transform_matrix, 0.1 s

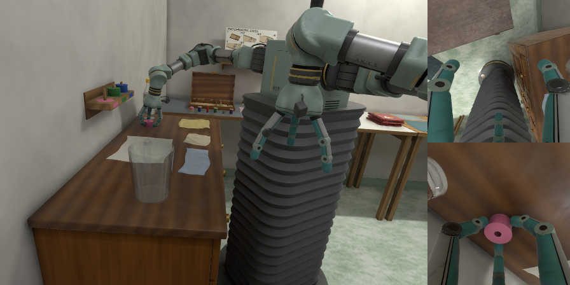R 432 -569 172, 15 -14 -98, 21 97 -11, 45, tips 0 -30 146, 27 15 146, -27 15 146. L 364 317 356, 0 0 -100, 97 -26 0, 142, tips 0 82 147, 71 -41 147, -71 -41 147. Base. Camera 776 696 565, -47 -81 -35, -88 47 7
right matrix: -0.966 0.210 0.153 0.432 0.189 0.972 -0.142 -0.569 -0.179 -0.108 -0.978 0.172; gripper: 0.045; thumb: 0.000 -0.030 0.146; index: 0.027 0.015 0.146; middle: -0.027 0.015 0.146
left matrix: 0.258 0.966 -0.004 0.364 0.966 -0.258 0.002 0.317 0.001 -0.005 -1.000 0.356; gripper: 0.142; thumb: 0.000 0.082 0.147; index: 0.071 -0.041 0.147; middle: -0.071 -0.041 0.147
base: 0.000 0.000 0.000

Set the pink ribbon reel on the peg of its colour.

right matrix: -0.966 0.210 0.153 0.432 0.189 0.972 -0.142 -0.568 -0.179 -0.108 -0.978 0.177; gripper: 0.026; thumb: 0.000 -0.013 0.140; index: 0.006 0.003 0.137; middle: -0.007 0.003 0.137
left matrix: 0.258 0.966 -0.004 0.364 0.966 -0.258 0.001 0.317 0.000 -0.004 -1.000 0.356
